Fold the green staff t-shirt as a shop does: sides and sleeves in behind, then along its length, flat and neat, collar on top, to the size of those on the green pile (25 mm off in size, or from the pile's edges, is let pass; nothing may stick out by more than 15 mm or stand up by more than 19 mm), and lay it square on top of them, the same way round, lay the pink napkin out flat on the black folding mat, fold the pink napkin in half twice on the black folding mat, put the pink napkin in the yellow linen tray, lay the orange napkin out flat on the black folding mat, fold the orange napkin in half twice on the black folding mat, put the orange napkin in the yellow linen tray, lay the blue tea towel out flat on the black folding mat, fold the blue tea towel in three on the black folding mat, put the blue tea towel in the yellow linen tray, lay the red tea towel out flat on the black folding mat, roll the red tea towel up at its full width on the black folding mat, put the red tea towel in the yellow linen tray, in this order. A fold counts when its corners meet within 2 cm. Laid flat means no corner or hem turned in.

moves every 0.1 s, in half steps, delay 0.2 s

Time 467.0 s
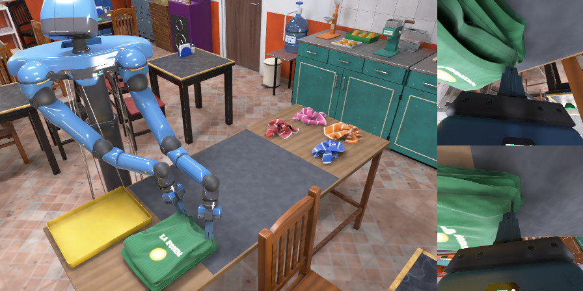C534 R451772521534591479552500585002e357710566 L481771484493588452599501487002e435715575

hold
R500504500 L500504500
R500510500 L500510500
R500516500 L500516500
R498520500 L500520502
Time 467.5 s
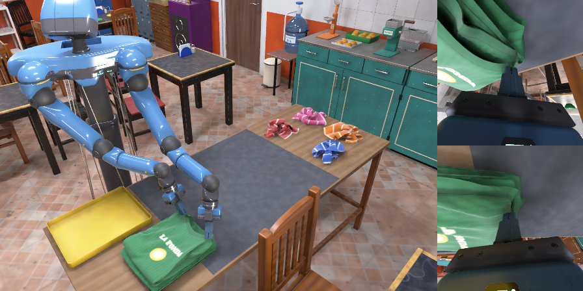C534 R451773521534592479552500585002e358710565 L481772485493588452599501487002e435715575

R500518500 L500518500
R500514500500500500514 L500512500500500500514
R500506502500500500506 L500506500500500498506
R500502504500500500510 L502502500500500498510
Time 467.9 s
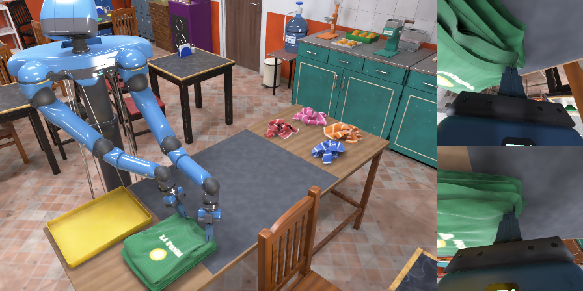C534 R451777521534591479552500585002e358709565 L481776485493588452599501487002e436714575

L502500500
R502500504500500500516 L504500500500500500510
R502500506 L506500500
R504500506500500500517 L506498500500500500507
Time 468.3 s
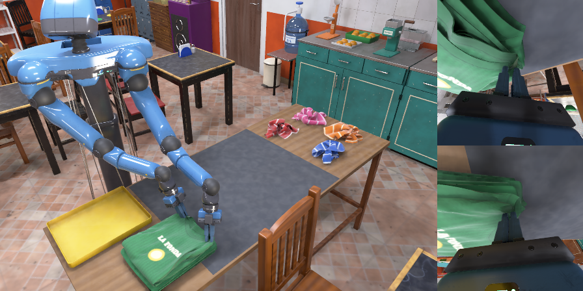C534 R451777521535591479552500585005e359708565 L481777485494588452599500487017e436714575

R504500506 L506498498
R504498506500500500506 L506500498500500500506
R502498508 L506500500
R504498506 L506498500
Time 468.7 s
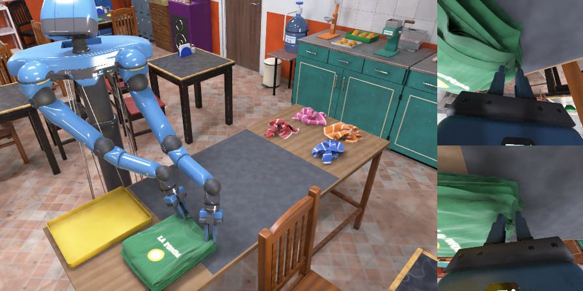C534 R452777522534591479552500585030e359708566 L482777484494588452599500487030e437713574

R504500506 L506498500
R504500506 L506500498
R502496506 L508498498
R502490506 L508492500
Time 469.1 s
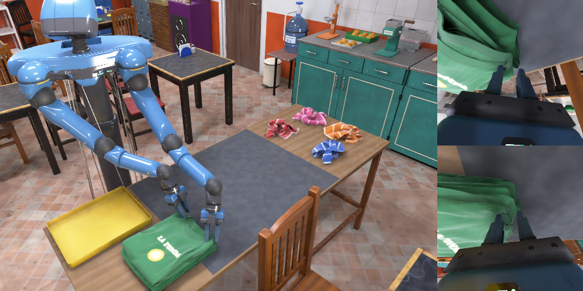C534 R452777524534592479552500585030e360708566 L484777484494588452599500487031e438711574

R502482506 L506482500
R502472506 L504472500
R502466504 L502464500
R498462502 L502460502500498500500
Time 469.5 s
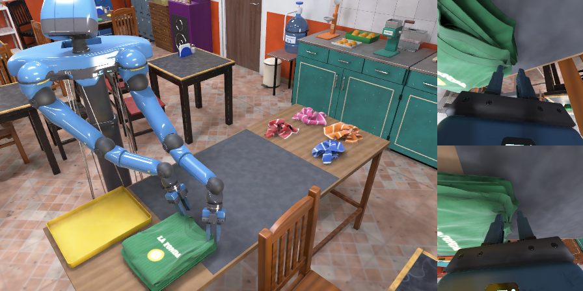C534 R453774525535591479552500585030e359708567 L485774484494588452599500487031e439710573

R488464504502502502500 L504464512504488502500
R476468508504506504500 L506470524506478502500
R458470511504508506500 L505470538508476500500
R444470517504506506500 L505472554508476500500
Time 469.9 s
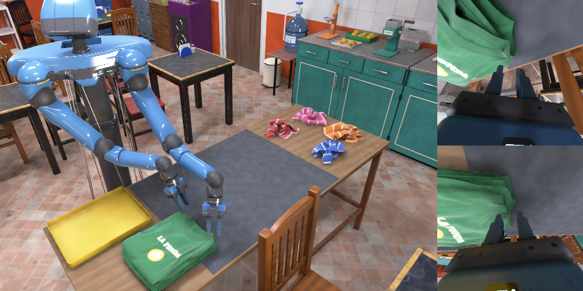C534 R451766526533592479553500585030e358711568 L486766486496589454600501493031e438712574

R434472519504506506500 L507472564508474502500
R432476521504508506500 L507474570508474502500
R432478519504508508500 L507478566510476502500
R438482517504508508500 L505484556510476502500
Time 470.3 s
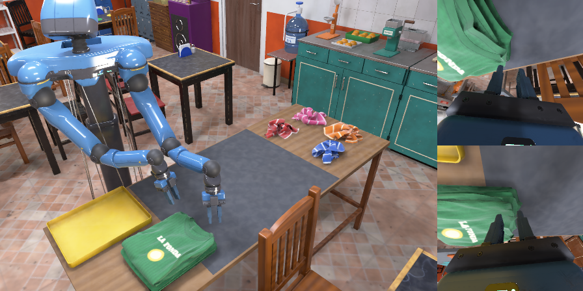C534 R439760530529594480558499582030e351720571 L488760498504591459599501513031e435720581

R454488511504508508500 L505488542508474500500
R470494508504506506500 L504492528508476500500
R486496504504504504500 L502496514506486500500
R496500502
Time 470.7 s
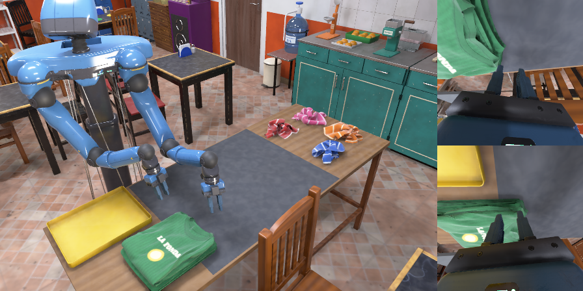C534 R427756533523596482563500578030e344726573 L489756509511593466595501532031e432725586

hold
hold
hold
hold
R498498498500504500500 L498500502504514500500
